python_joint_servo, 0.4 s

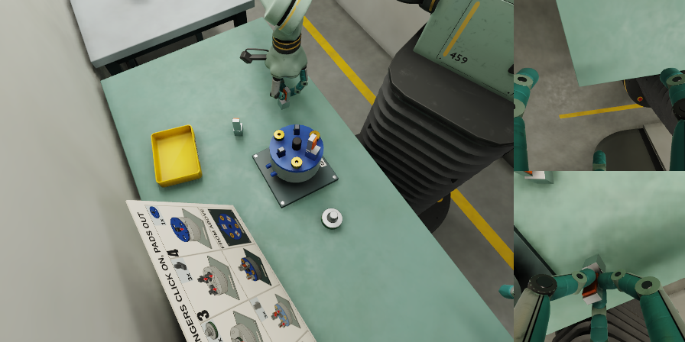R joints 98 73 -92 136 -121 113 16, 331 -326 80, 0 0 -100, -99 -17 0, 6, tips 0 -14 145, 5 3 141, -12 7 144. L joints 121 49 -105 95 -111 120 -86, 486 303 218, 0 0 -100, 0 -100 0, 142, tips 0 82 147, 71 -41 147, -71 -41 147. Torso joints 280. Base. Camera 731 3 689, -28 -34 -90, -68 73 -6
right.servo_j([1.707, 1.278, -1.597, 2.368, -2.120, 1.976, 0.272])
right.gripper.move(0.006)
right.move_thumb(0.000, -0.014, 0.145)
right.move_index(0.005, 0.003, 0.141)
right.move_middle(-0.012, 0.007, 0.144)
left.servo_j([2.107, 0.864, -1.829, 1.662, -1.931, 2.093, -1.507])
left.gripper.move(0.142)
left.move_thumb(0.000, 0.082, 0.147)
left.move_index(0.071, -0.041, 0.147)
left.move_middle(-0.071, -0.041, 0.147)
torso.move(0.280)
base.move(0.000, 0.000, 0.000)

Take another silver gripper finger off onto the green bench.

right.servo_j([1.625, 1.297, -1.624, 2.385, -2.173, 1.896, 0.309])
right.gripper.move(0.008)
right.move_thumb(-0.001, 0.007, 0.132)
right.move_index(-0.011, -0.007, 0.128)
right.move_middle(0.010, -0.012, 0.125)
